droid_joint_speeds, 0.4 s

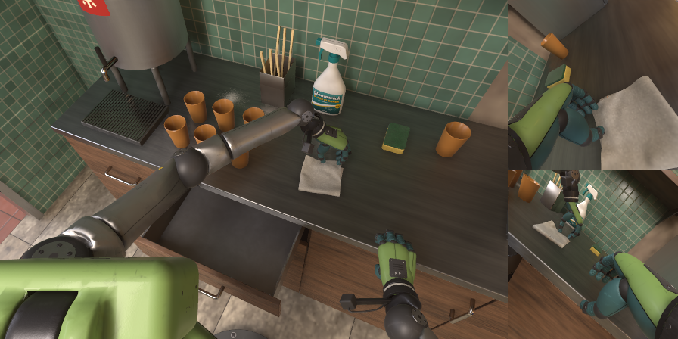R joints 35 73 -60 131 9 -37 65, 486 -210 969, 42 17 -89, 82 35 45, 49, tips 15 15 125, 22 79 125, 4 79 126, -13 79 122, -28 82 109. L joints 68 9 -60 42 78 -60 -38, 716 24 917, 0 0 -100, -50 87 0, 32, tips 15 -24 125, 21 -70 125, 4 -70 125, -13 -70 122, -27 -73 109. Camera 109 -160 1771, 44 36 -82, 55 -83 -7

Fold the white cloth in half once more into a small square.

[0.00, 0.00, 0.00, 0.00, 0.00, 0.00, 0.00, 0.49, 0.000, 0.000, 0.000, 0.000, 0.000, 0.000, 0.000, 0.000, 0.000, 0.000, 0.000, 0.000, 0.000, 0.000, 0.000, -0.02, 0.05, 0.00, 0.08, -0.01, -0.01, 0.03, 0.99, 0.004, -0.061, -0.019, 0.000, 0.032, -0.008, 0.002, 0.020, -0.005, 0.000, 0.016, 0.000, 0.000, 0.019, 0.000]
